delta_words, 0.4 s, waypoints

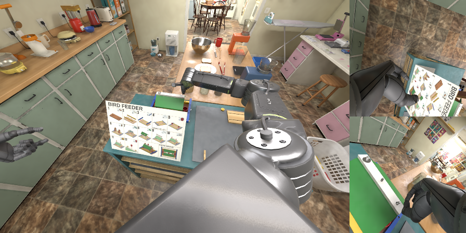R 54 503 589, 1 100 0, -8 0 100, 0, tips 15 34 91, 16 44 92, 5 37 62, -8 34 56, -18 33 50. L -424 330 178, 60 40 69, 32 -91 25, 25, tips 13 -13 105, 13 -66 106, 6 -37 62, -8 -34 56, -18 -33 50. Base. Head -35 52. Camera 684, 0 79 61, 100 0 0

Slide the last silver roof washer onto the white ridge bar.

R left 6 down 11 tipaway 0t501504497i500496497m500500496r500500497l501500498 L right 1 up 1 near 1 tipaway 0 open 1t500500500i500500500m500500500r500500499l500500500 B500500500 E501500
